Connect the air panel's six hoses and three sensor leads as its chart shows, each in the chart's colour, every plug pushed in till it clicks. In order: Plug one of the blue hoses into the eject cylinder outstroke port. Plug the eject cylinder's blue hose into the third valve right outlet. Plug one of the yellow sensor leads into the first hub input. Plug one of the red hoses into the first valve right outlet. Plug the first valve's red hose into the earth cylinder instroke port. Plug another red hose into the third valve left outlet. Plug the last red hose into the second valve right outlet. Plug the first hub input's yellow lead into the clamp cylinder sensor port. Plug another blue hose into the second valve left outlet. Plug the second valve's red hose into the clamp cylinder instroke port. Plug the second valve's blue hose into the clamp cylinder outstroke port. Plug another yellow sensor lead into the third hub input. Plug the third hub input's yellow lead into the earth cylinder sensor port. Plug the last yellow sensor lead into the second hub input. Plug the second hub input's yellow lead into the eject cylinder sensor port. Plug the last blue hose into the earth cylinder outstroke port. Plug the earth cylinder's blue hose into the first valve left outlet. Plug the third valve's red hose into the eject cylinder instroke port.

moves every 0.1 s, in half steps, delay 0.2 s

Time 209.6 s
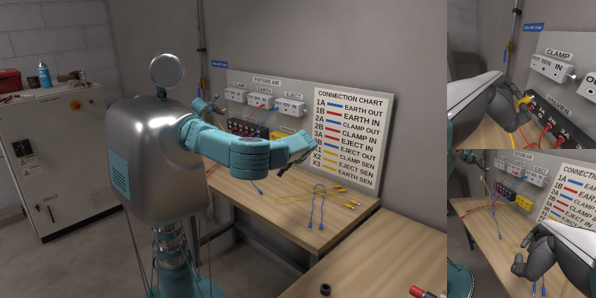C525 R542646499461590518543500590008t517530606i518563608m507544574e509587413 L489633655571556543547508412002t518466606i519442608m507456563e421663608

L500470546506466484500e540478507
L501472548506466484500e540478507
L503472547508466483500e539474509
L503470547509466485500
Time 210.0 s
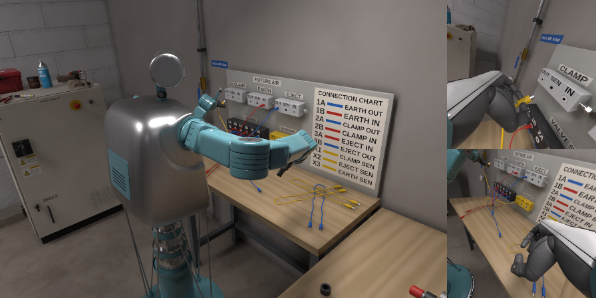C525 R542646499461590518543500590008t517530606i518563608m507544574e509587413 L489626665564546562568504427002t518466606i519442608m507456563e429659609

L502470545510466487500
L502472545510466487500
L503474542509470490500
L503478538506476493500
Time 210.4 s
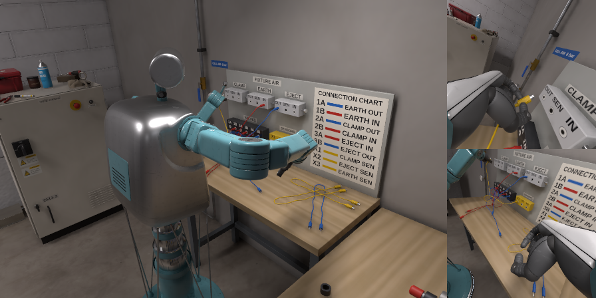C525 R542646499461590518543500590008t517530606i518563608m507544574e509587413 L489620675551536578584500446002t518466606i519442608m507456563e437652611

L504484529499484498500
L504492520493494503500
L506498513486504508500
L505504507479512511500
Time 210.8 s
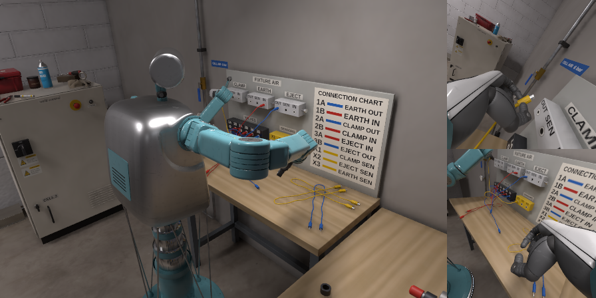C525 R542646499461590518543500590008t517530606i518563608m507544574e509587413 L490615683539533586591497460002t518466606i519442608m507456563e443646613

L506510499476518515500
L507512495475520518500
L507510495473522518500t500492497i502510494m500499499
L507510497471522519500e505480515
